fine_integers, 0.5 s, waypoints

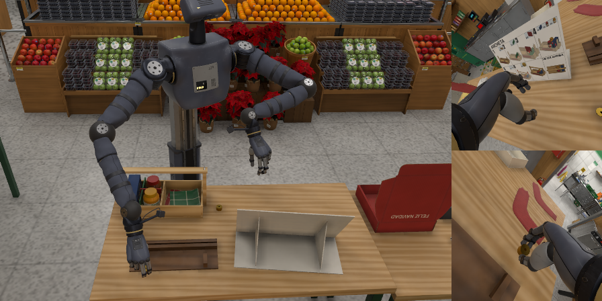R 562 -512 74, 0 0 -100, 97 -23 0, 19, tips 15 28 124, 25 62 125, 6 62 124, -10 42 56, -22 42 51. L 445 60 237, 0 0 -100, -100 5 0, 48, tips 15 -15 124, 24 -78 125, 6 -78 125, -10 -41 66, -21 -39 59. Base. Camera 1502 -798 1231, -69 46 -56, 54 84 2
56242,-51239,7392,24648,19445,-3,1927,1459,2801,12379,2461,6240,12523,579,6216,12395,-1034,4212,5594,-2188,4182,5073,44488,6023,23653,-21636,22767,60,4803,1513,-1526,12406,2427,-7822,12481,629,-7837,12499,-1019,-4058,6643,-2120,-3947,5945,0,0,0

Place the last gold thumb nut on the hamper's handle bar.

52429,-43234,13446,20858,23509,93,324,1788,5255,11525,2152,4840,12022,579,5266,11995,-1031,4308,5612,-2145,4186,5058,41609,1582,17877,-17620,26024,-4,4803,1529,-1534,12408,2424,-7828,12478,626,-7843,12495,-1021,-4056,6645,-2088,-3951,5957,19,0,-1
